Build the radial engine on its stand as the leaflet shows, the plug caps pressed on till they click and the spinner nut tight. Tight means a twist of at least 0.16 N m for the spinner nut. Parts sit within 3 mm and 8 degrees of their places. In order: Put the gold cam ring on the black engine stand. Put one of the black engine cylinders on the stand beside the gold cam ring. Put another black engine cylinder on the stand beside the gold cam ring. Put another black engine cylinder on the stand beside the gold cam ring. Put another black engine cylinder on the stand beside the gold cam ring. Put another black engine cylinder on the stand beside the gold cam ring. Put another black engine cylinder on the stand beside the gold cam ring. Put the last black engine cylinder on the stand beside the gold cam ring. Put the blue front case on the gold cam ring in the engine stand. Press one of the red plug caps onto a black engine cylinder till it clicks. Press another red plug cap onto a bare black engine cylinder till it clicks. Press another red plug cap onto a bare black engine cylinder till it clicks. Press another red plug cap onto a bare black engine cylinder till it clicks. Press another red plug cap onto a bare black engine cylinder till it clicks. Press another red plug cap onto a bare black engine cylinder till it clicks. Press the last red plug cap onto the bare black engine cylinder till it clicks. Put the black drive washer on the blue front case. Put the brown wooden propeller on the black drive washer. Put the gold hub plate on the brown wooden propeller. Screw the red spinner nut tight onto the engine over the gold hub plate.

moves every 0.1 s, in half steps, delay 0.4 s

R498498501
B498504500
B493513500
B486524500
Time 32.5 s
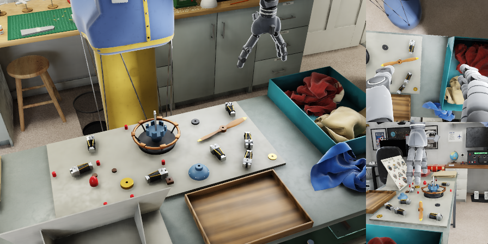C538 R572686582501600501594499535152t500408677i515590678m485590678e472588543

B479535500
B475544500
B472550500
B471551500
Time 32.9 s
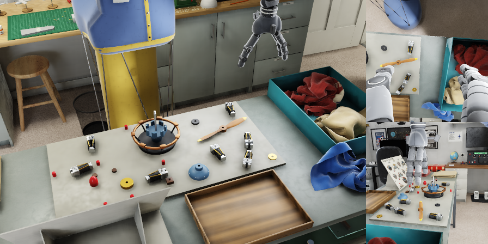C538 R575685586501600501594499535152t500408677i515590678m485590678e477588548

B472549500
B475544500
B479536500
B485525500
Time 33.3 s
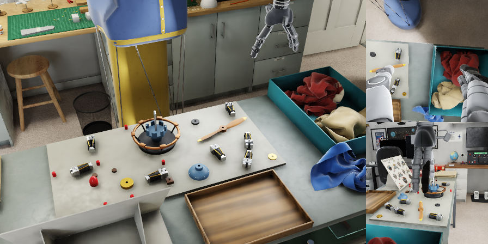C538 R592685605500600501594499535152t500408677i515590678m485590678e492588567

B493513500
hold
hold
hold
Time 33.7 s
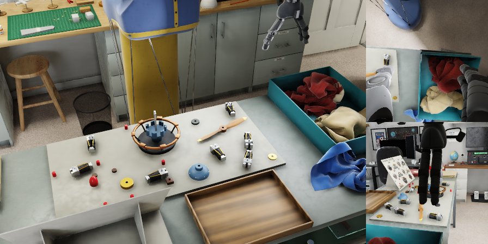C538 R604686619500600500594500535152t500408677i515590678m485590678e503588580

hold
hold
hold
hold
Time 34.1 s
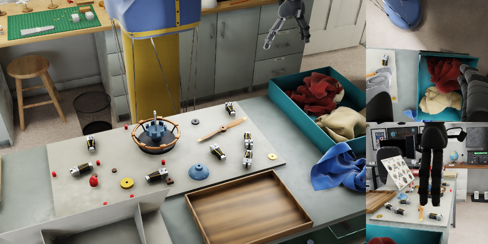C538 R603686619501600501594499535152t500408677i515590678m485590678e504588581

hold
hold
hold
hold
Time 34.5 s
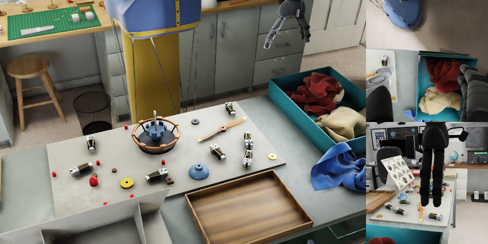C538 R604686620501600501594499535152t500408677i515590678m485590678e504588581

hold
hold
hold
hold
hold
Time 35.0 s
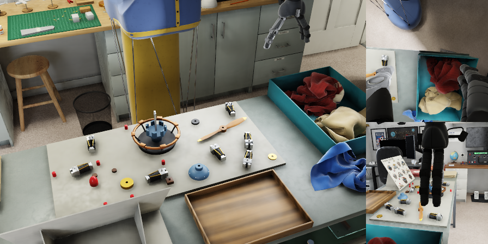C538 R604686619501600501594499535152t500408677i515590678m485590678e504588581

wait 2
R484494490500498500500e485480494
R467494475t500504500i500496500m500496500e464452488
R442504453500494500500t500512500i500488500m500488500e439426481
R421518433501492498500e421412479
R405522421501492498500t500510499i500490499m500490499e408432465
R397524414502492501500t500507499i500489499m500489499e402474447
R397528412502492501500t500506500i500489500m500489500e403502439
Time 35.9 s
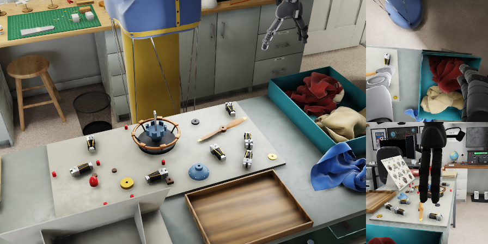C538 R597686613500600500593500537148t500414677i515584679m485584679e497578579

R403530414502490501500t500506500i500488500m500488500e404510443
R406528419500490500500t500507500i500487500m500487500e408510450
R405526421500492500500t500508500i500488500m500488500e408508457
R407526423500492500500t500508500i500488500m500488500e407522454
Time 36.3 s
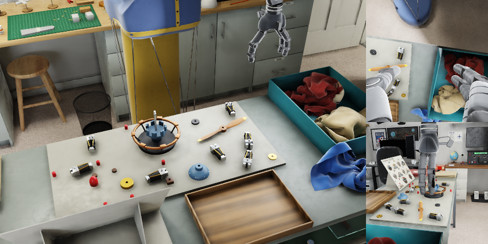C538 R576692595501600501590499543122t500425677i515570678m485570678e476569569

R404528424499492502500t500508500i500488499m500488499e407534454
R405530421499492502500t500509500i500488494m500488494e410528463
R408532419499490502500t500510500i500488489m500488489e412518472
R409532422498490499500t500510500i500488484m500488484e415514479
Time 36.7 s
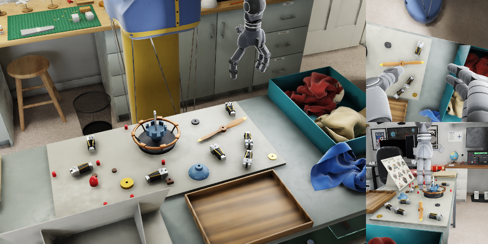C538 R555699576502600501587498550098t500434677i515555678m485555678e454572559

R409532422498492499500t500510499i500496492m500496492
R407528421499492502500t500512492i500496494m500496494
R408526419499492502500t500512487e416514488
R408526419498492499500t500511485i500501500m500501500e422516491
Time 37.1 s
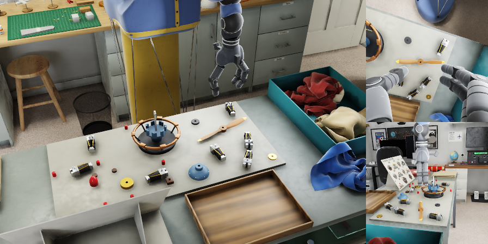C538 R534706558502600502583498556069t500446677i515538667m485538667e434576552

R408526419498492499500t500509497i500496498m500496498e423516494
R403528420499490502500t500498503i500500499m500500499e429520495
R405530423499490502500t500499499e428520497
R407530421498492499500t500501496i500498499m500498499e423544494
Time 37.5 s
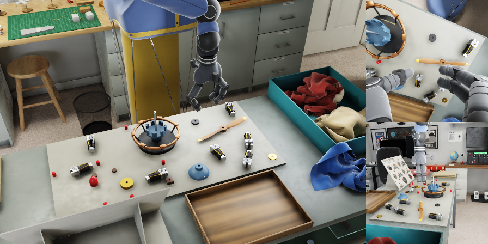C538 R513713539502600502579497561050t500462664i515534661m485534661e415579549

R409526422498492499500t500509494i500494498m500494498e421554493
R407530421500492500500t500501497i500500499m500500499e431552496
R409528422498492501500t500498498i500503501m500503501e436556497
R407530421498492501500
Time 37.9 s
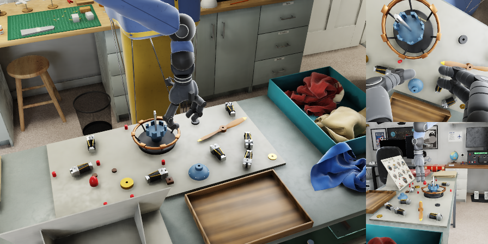C538 R492720521502600502575497567047t500464662i515533660m485534660e397585548

R404526418498492501500
R404526418498492501500
R411528422498492499500e463548500
R421530433500492500500e468562497
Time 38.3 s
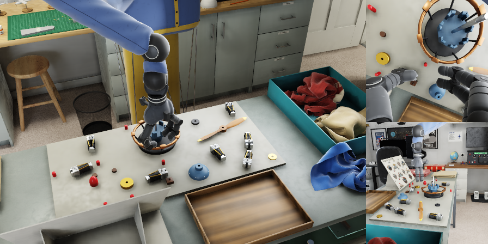C538 R471727503502600503570497571046t500465659i515533660m485533660e382595548

R434528447498494501500
R461522467498496501500
R481516485
R495510497
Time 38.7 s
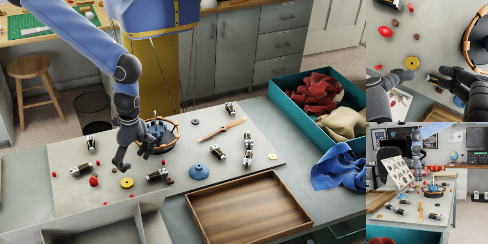C538 R451734485502600503565496576047t500464659i515534660m485534660e373604549

R501504502
hold
hold
hold
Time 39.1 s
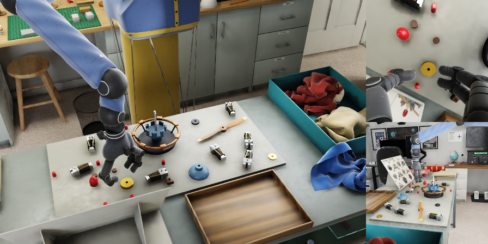C538 R444739480502600503564497577047t500464659i515534660m485534660e372608549

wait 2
R503494505
hold
R503494503
hold
R501496502
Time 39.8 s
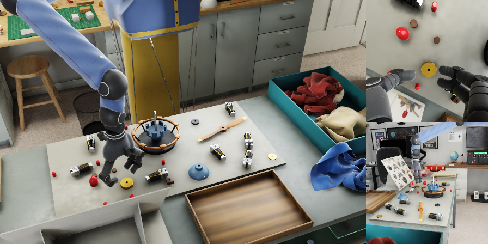C538 R445739480502600503564497577047t500464659i515534660m485534660e372608549

hold
R503504503
R506516502
R508532502
R507544504
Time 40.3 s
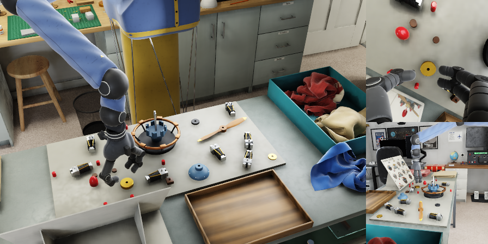C538 R445739480502600503564497577047t500464659i515534660m485534660e372608549

R505540503
R503526503
R501514504
R501504504
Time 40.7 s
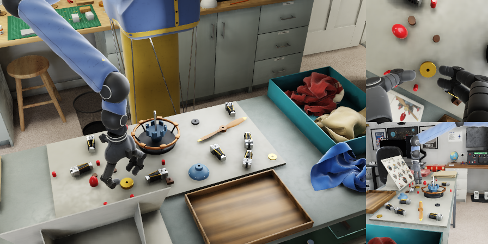C538 R446745480502600503564497577047t500464659i515534660m485534660e374612547

hold
R501498502
Rt500504500i500495500m500495500
hold
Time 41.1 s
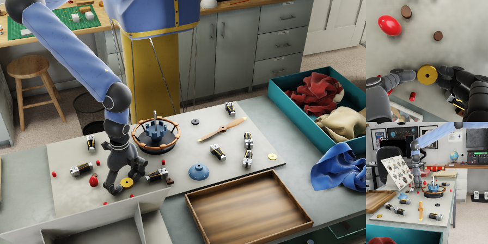C538 R446751480502600503564497577047t500464659i515534660m485534660e375615547

Ri500495500m500495500
Rt500506500i500495500m500495500
Ri500499500m500495500
Rt500500499m500499500
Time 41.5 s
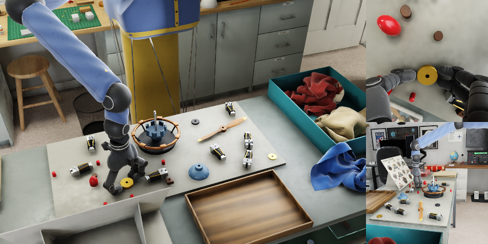C538 R446751480502600502564497577042t500467659i515531660m485531660e375615547

Rt500503498i500496498m500497498
Rt500507497i500493497m500494497
Rt500509497i500492497m500493497
hold
Rt500509497i500492497m500492497
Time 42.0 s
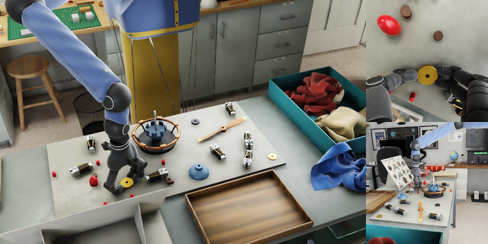C538 R446751480502600502564497577038t500468658i515529660m485528660e375615547

hold
hold
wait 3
R501492504
R501486504
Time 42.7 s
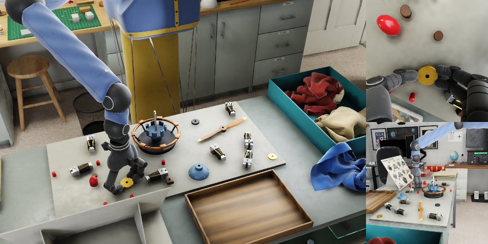C538 R446751480502600502564497577035t500470658i515528660m485527660e375615547

R501480502
R501474502
R504460507e504480501
R508446517500498500500
R519430538500496500500
R527422561500496500500
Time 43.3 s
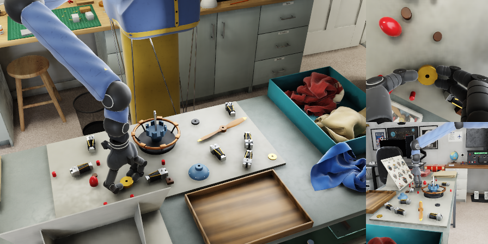C538 R446748480502600502564497577035t500470658i515528660m485527660e374613547

R532422579500496500500
R533428592501494502500e484460512
R540434596502492501500e495462509
R546438597502492501500e498468508
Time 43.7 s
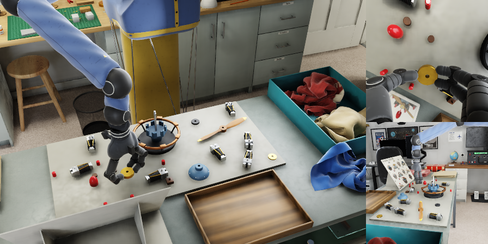C538 R449736486502600502562497578035t500470658i515528660m485527660e370605550

R544442597502494501500e500474506
R540444598504494501500e500472506
R539444593504494501500
R536452588502494501500
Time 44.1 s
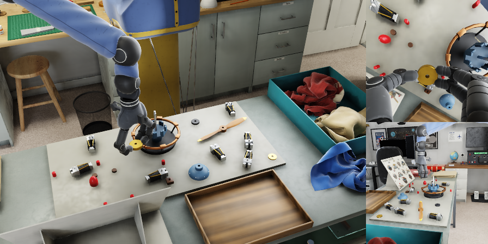C538 R457721506502600501558498581035t500470658i515528660m485527660e366596553

R531472577502494501500
R523492560
R515506535504498499500
R506512516502498499500
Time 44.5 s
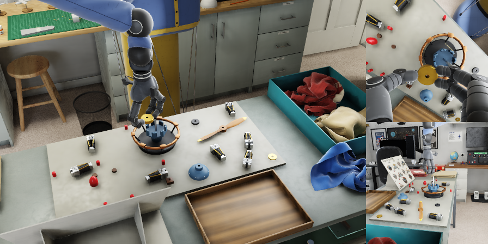C538 R466709526501600501555498584035t500470658i515528660m485527660e367589554

R501510504
R501504502e504502499
hold
hold
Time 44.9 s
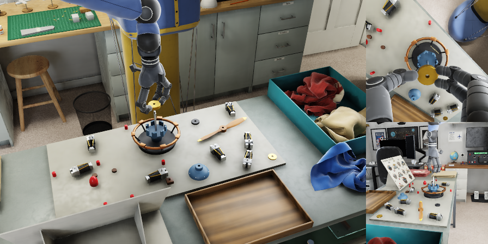C538 R470709536501600502553497585035t500470658i515528660m485527660e368590554

hold
hold
hold
hold
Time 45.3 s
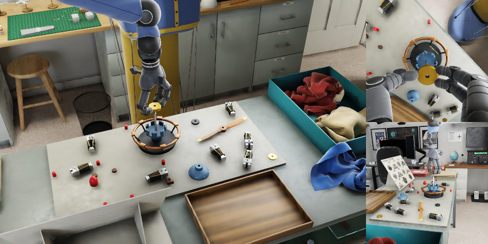C538 R470710536501600502552497585035t500470658i515528660m485527660e369589554

R499498504
hold
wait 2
R499502502
R498506499499500502500
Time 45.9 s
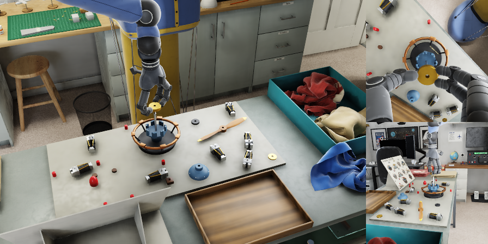C538 R469710537502600502552497585035t500470658i515528660m485527660e368590554

R498506499
R499504502
R501504504
R501504504
